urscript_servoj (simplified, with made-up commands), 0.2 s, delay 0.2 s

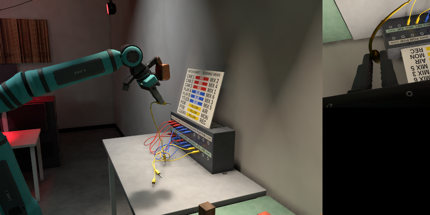R joints -11 -19 94 4 71 -6, 548 105 415, 54 16 -83, -28 96 0, 13. Camera 386 -944 604, 15 97 -20, 99 -16 -1
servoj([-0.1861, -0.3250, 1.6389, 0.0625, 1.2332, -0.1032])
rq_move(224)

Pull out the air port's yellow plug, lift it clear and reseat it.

servoj([0.0640, -0.3235, 1.6153, 0.2480, 1.3207, -0.4482])
rq_move(255)
